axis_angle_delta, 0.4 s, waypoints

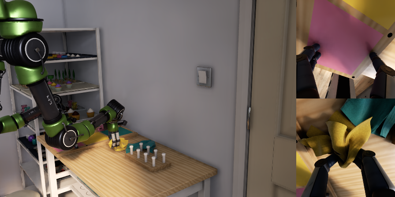R 540 6 804, 7 1 -100, -13 -99 -2, 0, tips 0 -9 146, 12 3 144, -12 4 146. L 348 185 811, 0 1 -100, 36 -93 0, 123, tips 0 70 145, 12 -70 145, -12 -70 145. Base. Camera -204 -1303 1383, 59 78 -21, 80 -60 -3

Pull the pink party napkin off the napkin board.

right position: -0.3 -1.1 -0.5; rotation: -0.81 0.39 -0.45 1.1; thumb: 0.0 3.6 -2.5; index: 0.0 -2.2 -1.2; middle: 0.0 -2.3 -1.5
left position: 0.1 0.2 -1.6; rotation: -0.48 0.28 0.83 0.7; gripper: 10.9; thumb: 0.0 -0.2 0.1; index: 0.0 0.2 0.1; middle: 0.0 0.4 0.2
base: 0.0 0.0 0.0
